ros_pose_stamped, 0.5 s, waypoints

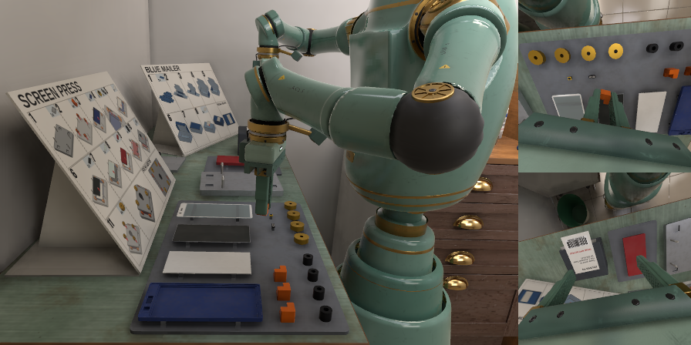R 340 -300 183, 0 0 -100, 0 100 0, 110. L 376 244 66, 0 0 -100, 30 95 0, 17. Base. Camera 429 876 334, -6 -95 -31, -100 5 5
right_pose: {position: {x: 0.3398, y: -0.2998, z: 0.1831}, orientation: {x: 0.000, y: -1.000, z: 0.000, w: 0.000}}
right_gripper: {position: 0.1100}
left_pose: {position: {x: 0.3758, y: 0.2437, z: 0.0664}, orientation: {x: 0.151, y: 0.989, z: -0.001, w: 0.002}}
left_gripper: {position: 0.0169}
base: {forward: 0.0000, left: 0.0000, turn_left: 0.000}

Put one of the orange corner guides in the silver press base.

right_pose: {position: {x: 0.3400, y: -0.3000, z: 0.1829}, orientation: {x: 0.000, y: -1.000, z: 0.000, w: 0.000}}
left_pose: {position: {x: 0.3419, y: 0.0462, z: 0.0679}, orientation: {x: 0.000, y: 1.000, z: 0.000, w: 0.000}}
left_gripper: {position: 0.0114}
base: {forward: -0.0003, left: 0.0002, turn_left: -0.001}
